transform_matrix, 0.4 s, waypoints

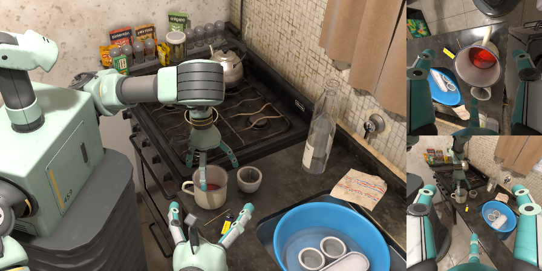R 461 -91 379, -6 94 -33, 95 -5 -31, 142, tips 0 -82 147, 71 41 147, -71 41 147. L 347 280 121, 20 -22 -96, -89 37 -27, 142, tips 0 82 147, 71 -41 146, -71 -41 147. Camera 591 -574 1072, -22 71 -67, 96 29 0
right matrix: 0.308 0.949 -0.058 0.461 0.330 -0.050 0.943 -0.091 0.892 -0.310 -0.329 0.379; gripper: 0.142; thumb: 0.000 -0.082 0.147; index: 0.071 0.041 0.147; middle: -0.071 0.041 0.147
left matrix: -0.414 -0.889 0.196 0.347 -0.902 0.373 -0.216 0.280 0.119 -0.266 -0.957 0.121; gripper: 0.142; thumb: 0.000 0.082 0.147; index: 0.071 -0.041 0.146; middle: -0.071 -0.041 0.147

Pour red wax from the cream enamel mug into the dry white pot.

right matrix: 0.308 0.950 -0.058 0.461 0.331 -0.050 0.942 -0.091 0.892 -0.309 -0.330 0.379
left matrix: -0.421 -0.886 0.195 0.347 -0.899 0.380 -0.216 0.280 0.117 -0.266 -0.957 0.073
